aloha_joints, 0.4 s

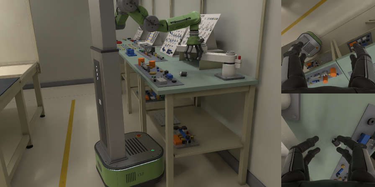R joints 3 -33 68 65 137 123 -50, 418 -217 903, 0 -1 -100, -100 -8 0, 47, tips 19 -32 147, 18 31 146, -18 32 146, -18 -32 147. L joints 100 -27 66 77 113 156 -120, 22 539 989, 0 0 -100, 68 73 0, 126, tips 18 74 147, 18 -74 147, -18 -74 147, -18 74 147. Torso joints 815. Base. Camera -547 -1557 1196, 38 88 -30, 91 -41 -4
[1.744, -0.476, 1.144, 1.348, 1.981, 2.717, -2.090, 1.00, 0.018, 0.074, 0.147, 0.018, -0.074, 0.147, -0.018, -0.074, 0.147, -0.018, 0.074, 0.147, 0.054, -0.585, 1.184, 1.128, 2.389, 2.147, -0.876, 0.37, 0.019, -0.032, 0.147, 0.018, 0.031, 0.146, -0.018, 0.032, 0.146, -0.018, -0.032, 0.147, 0.815, 0.000, 0.000, 0.000]

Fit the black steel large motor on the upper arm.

[1.744, -0.476, 1.144, 1.347, 1.981, 2.718, -2.091, 1.00, 0.018, 0.074, 0.147, 0.018, -0.074, 0.147, -0.018, -0.074, 0.147, -0.018, 0.074, 0.147, -0.071, -0.716, 1.132, 1.191, 2.500, 1.960, -1.249, 0.38, 0.019, -0.032, 0.147, 0.018, 0.032, 0.146, -0.018, 0.032, 0.146, -0.018, -0.032, 0.147, 0.815, 0.000, 0.000, 0.000]
